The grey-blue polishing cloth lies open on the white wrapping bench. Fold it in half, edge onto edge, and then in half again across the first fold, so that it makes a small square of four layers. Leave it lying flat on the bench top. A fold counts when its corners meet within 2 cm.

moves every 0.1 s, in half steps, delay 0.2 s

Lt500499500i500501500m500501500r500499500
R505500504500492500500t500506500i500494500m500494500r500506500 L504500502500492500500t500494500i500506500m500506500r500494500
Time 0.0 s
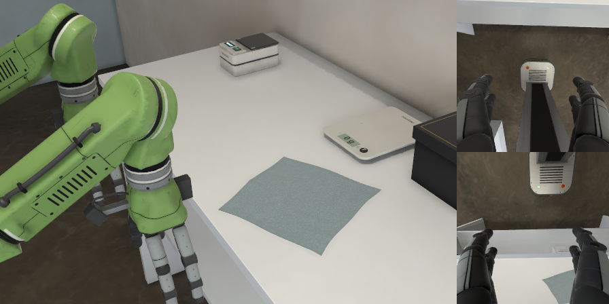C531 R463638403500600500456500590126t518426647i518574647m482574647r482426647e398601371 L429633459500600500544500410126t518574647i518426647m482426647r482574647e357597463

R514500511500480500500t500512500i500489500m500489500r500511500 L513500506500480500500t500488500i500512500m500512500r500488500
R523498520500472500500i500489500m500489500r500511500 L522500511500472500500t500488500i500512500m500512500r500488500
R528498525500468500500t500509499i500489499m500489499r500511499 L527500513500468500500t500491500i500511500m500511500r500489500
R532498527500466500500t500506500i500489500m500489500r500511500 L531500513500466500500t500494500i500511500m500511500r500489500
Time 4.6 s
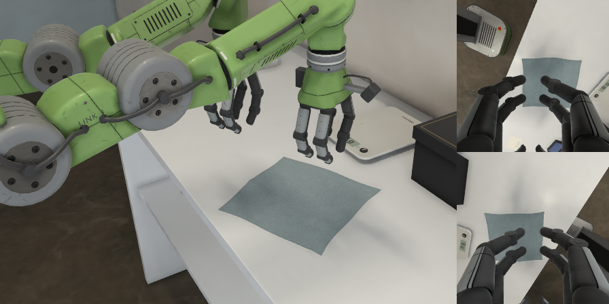C531 R527625457500600500438500422024t518480647i518520647m482520647r482480647e463571413 L490625486500600500562500578024t518520647i518480647m482481646r482520647e416584473

R496518498e504518502 L498518499e504522502
R496532498e504534500 L496532498e504538502
R496546498e505548503 L496546500e505550503
R498552499e505552503 L498552499e505554503
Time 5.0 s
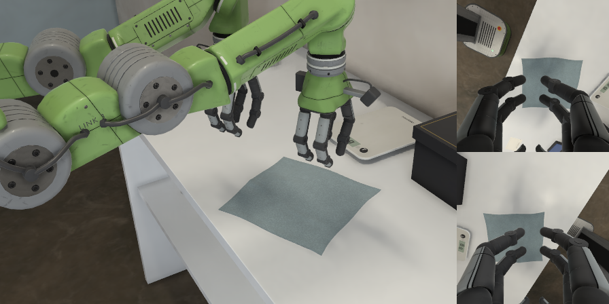C531 R527628456500600500438500422024t518480647i518520647m482520647r482480647e463573413 L490628486500600500562500578024t518520647i518480647m482481646r482520647e417586473

R498562499e504556502 L498562499e504558502
R496558498e504554502 L498556499e504554502
R496548498e504548502 L496548498e504550502
R496544498e504546502 L496544500e504548502
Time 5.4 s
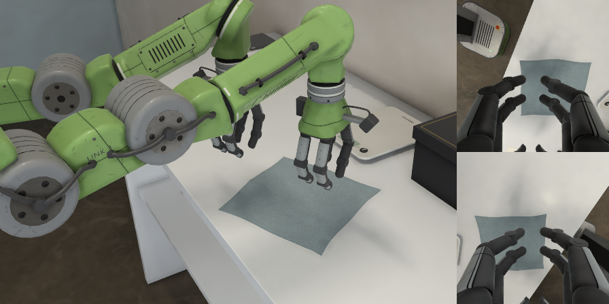C531 R527642456500600500438500422024t518480647i518520647m482520647r482480647e463587413 L490642486500600500562500578024t518520647i518480647m482481646r482520647e417600473

R496546498e504546502 L496548500e504548502
R496546500e504546502 L498548499e504546502
R497544501e504544502 L498544499e504544502
R498540499e504542502 L498540499e504542502
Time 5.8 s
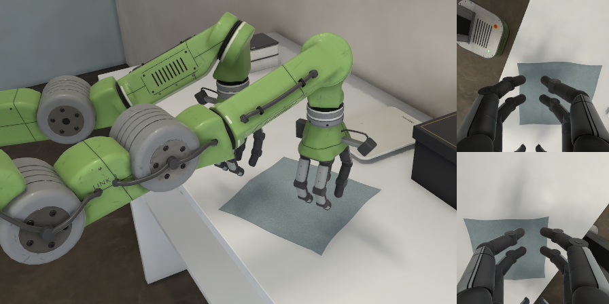C531 R527650456500600500438500422024t518480647i518520647m482520647r482480647e463594413 L490650486500600500562500578024t518520647i518480647m482481646r482520647e416608473

R496540498e504540502 L497540501e504542502
R496538498e504540502 L498538499e504542502
R496532498e504536502 L496532498e505536503
R498518499e505524503 L496518498e505524503
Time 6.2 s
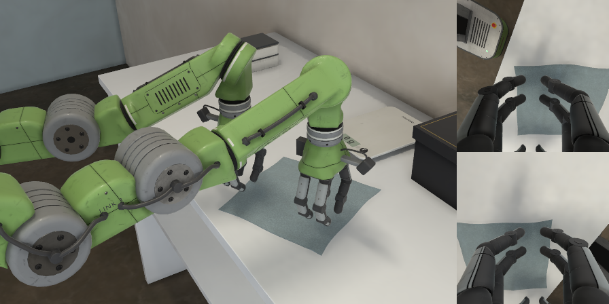C531 R527660457500600500438500422024t518480647i518520647m482520647r482480647e463606413 L490660486500600500562500578024t518520647i518480647m482481646r482520647e417619473

hold
hold
hold
hold
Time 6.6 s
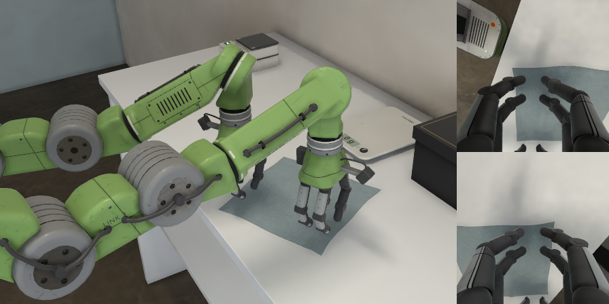C531 R527663457500600500438500422024t518480647i518520647m482520647r482480647e463609413 L490663486500600500562500578024t518520647i518480647m482481646r482520647e417622473

hold
R493512496 L496514500
R489526495 L492526498
R489534495 L490534497
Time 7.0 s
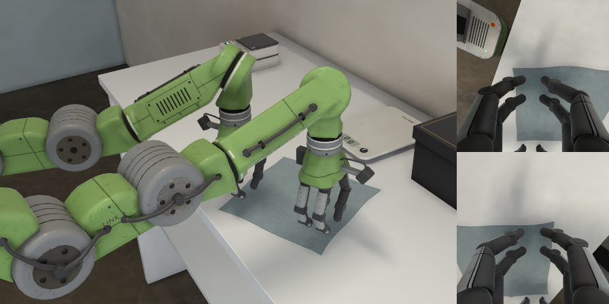C531 R527663457500600500438500422024t518480647i518520647m482520647r482480647e463609413 L490663486500600500562500578024t518520647i518480647m482481646r482520647e417622473

R495532497 L495532497
R496528498 L496530498
R498522499 L498522499
R498512499 L498512499
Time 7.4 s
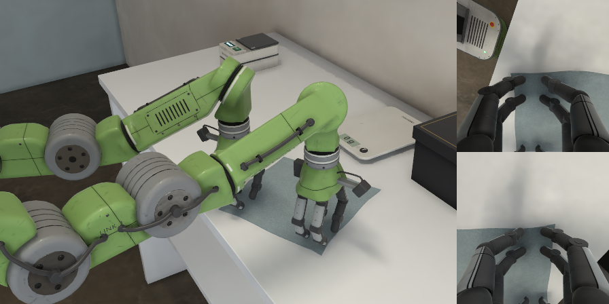C531 R526670456500600500438500422024t518480647i518520647m482520647r482480647e462613413 L489670486500600500562500578024t518520647i518480647m482481646r482520647e415626473

hold
hold
R486508484 L487508485i500498501
R473504469i500501500m500501500r500499500 L473506469r500501500
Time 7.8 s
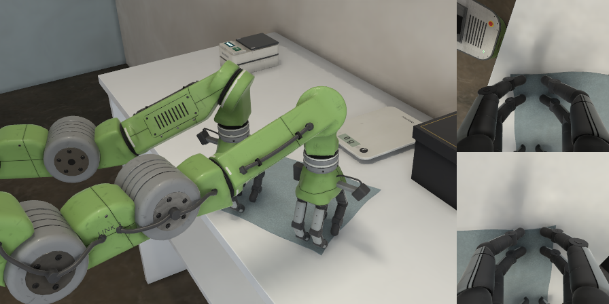C531 R526671456501600500438501422023t518480647i518519646m482519646r482480646e462614413 L489671486501600500562499578023t518520647i518481646m482481646r482520647e415628473

R465504458m500502501 L464506460i500497501m500499501
R467502459i500502501 L466502461
R480486477i500502501 L480486477i500496501
R496468500i500502501m500502501 L498468499m500498501
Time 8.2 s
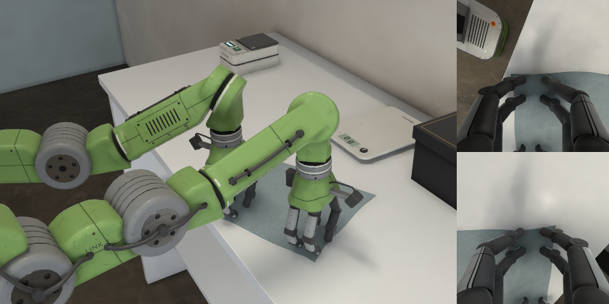C531 R521671449501600500438501422023t518480647i518519646m482519646r482480646e456619407 L484671479501600501562499578023t518520647i518481646m482481646r482520647e410630469

R512456526m500501500 L518458522i500499500m500499500
R520460545499500502500i500499500m500500499e518476518 L531460537i500501500e537448520
R527472558i500499500e541452544 L541474549
R528488561 L543488552m500501500
